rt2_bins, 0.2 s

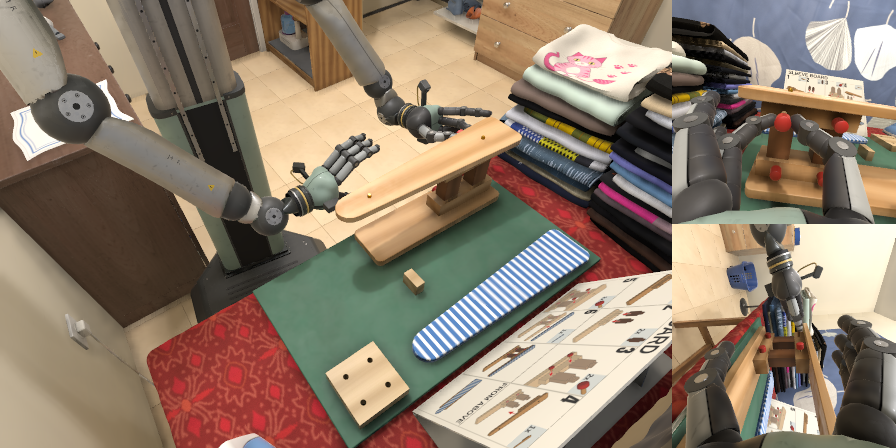R 275 271 121, -18 98 -5, -1 5 100, 119, tips 0 -69 145, 23 67 147, 0 67 147, -23 67 147. L 298 491 149, 95 18 25, 17 -98 7, 12, tips 0 15 144, 23 -78 145, 0 -15 146, -23 -78 145. Camera 868 -22 730, -61 22 -76, 41 91 -6

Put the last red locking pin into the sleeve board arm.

0 128 128 128 128 128 128 14 128 128 128 128 128 128 128 128 128 128 128 128 132 128 128 128 128 128 255 128 128 128 128 128 128 128 128 128 128 128 128
